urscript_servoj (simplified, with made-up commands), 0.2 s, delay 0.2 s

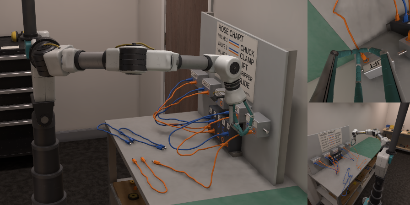R joints 105 48 -117 67 101 -64 -13, 741 -483 217, 27 0 -96, 84 49 24, 1, tips 0 -6 199, 9 3 197, -5 2 198. Torso joints 456. Base. Camera -142 -2156 1025, 27 90 -34, 96 -29 1
servoj([1.8296, 0.8428, -2.0399, 1.1612, 1.7548, -1.1214, -0.2297])
rq_move(253)
set_thumb([0.000, -0.006, 0.199])
set_index([0.009, 0.003, 0.197])
set_middle([-0.005, 0.002, 0.198])
set_torso([0.456])
set_base([0.000, 0.000, 0.0000])

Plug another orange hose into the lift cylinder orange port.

servoj([1.8152, 0.8076, -2.0239, 1.0994, 1.7701, -1.1334, -0.2561])
rq_move(255)
set_thumb([0.000, -0.002, 0.198])
set_index([-0.006, -0.004, 0.190])
set_middle([0.000, 0.000, 0.196])
set_base([0.000, 0.000, 0.0001])
